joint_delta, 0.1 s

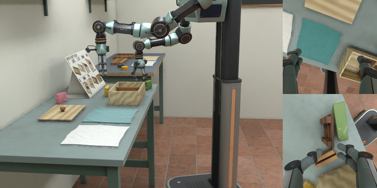R joints -13 32 98 31 -83 -131, 351 -400 76, 0 0 -100, -71 70 0, 35, tips 0 -27 145, 12 26 147, -12 25 146. L joints 46 -20 49 -14 -97 103, 619 51 232, 0 0 -100, 0 -100 0, 126, tips 0 75 145, 12 -74 147, -12 -74 147. Torso joints 915. Base. Camera 698 1939 563, -15 -96 -24, -99 16 -2

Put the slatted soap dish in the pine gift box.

R501496490497508494500t500501500i500499500m500500500 B500500500
